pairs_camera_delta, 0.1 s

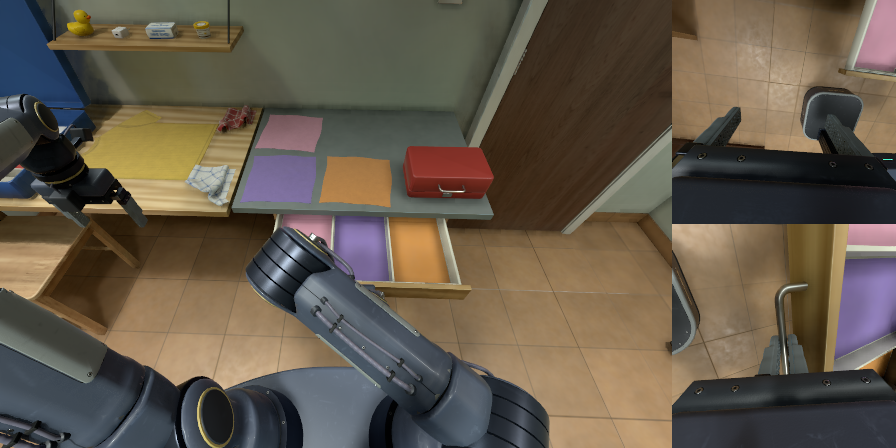R 78 232 861, 1 17 99, 2 -99 17, 10. L -459 -8 593, 0 62 79, 100 0 0, 110. Base. Head 0 52. Camera 1536, 0 -62 -79

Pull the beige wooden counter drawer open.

R: position x=-1 y=+6 z=-3 rotation rx=-0.4 ry=+0.0 rz=+0.1 grip=-10 | L: position x=+0 y=+0 z=+0 rotation rx=+0.1 ry=+0.0 rz=+0.0 | head pan=-0.1 tilt=+0.0
